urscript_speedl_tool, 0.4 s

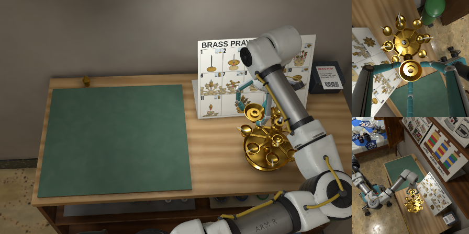R 268 932 643, -1 100 0, -79 0 -61, 61, tips 0 -37 199, 32 19 199, -33 19 200. Base. Camera 1183, 2 83 55, 100 -3 0

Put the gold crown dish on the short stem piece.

speedl(in_tool([0.096, -0.098, -0.029, 0.00, 0.00, 0.00]), a=5)
rq_move(170)
set_thumb([0.000, 0.000, 0.000])
set_index([0.000, 0.000, 0.000])
set_middle([0.000, 0.000, 0.000])
set_base([0.000, 0.000, 0.000])
